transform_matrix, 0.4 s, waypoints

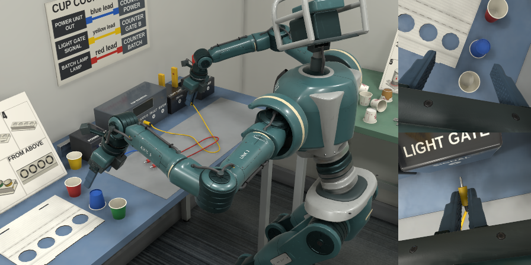R 608 -152 50, 32 0 -95, -2 -100 0, 11. L 416 535 153, 49 8 -87, 16 -99 0, 80. Base. Camera -502 1324 940, 51 -71 -49, -82 -58 -2
right matrix: 0.946 -0.022 0.323 0.608 -0.022 -1.000 -0.004 -0.152 0.323 -0.003 -0.946 0.050; gripper: 0.011
left matrix: 0.855 0.157 0.494 0.416 0.135 -0.988 0.080 0.535 0.500 -0.001 -0.866 0.153; gripper: 0.080
base: 0.000 0.000 0.000

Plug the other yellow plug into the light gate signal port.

right matrix: 0.944 -0.011 0.329 0.622 -0.009 -1.000 -0.007 -0.150 0.329 0.003 -0.944 0.048; gripper: 0.000
left matrix: 0.856 0.156 0.493 0.416 0.135 -0.988 0.079 0.535 0.499 -0.001 -0.867 0.153
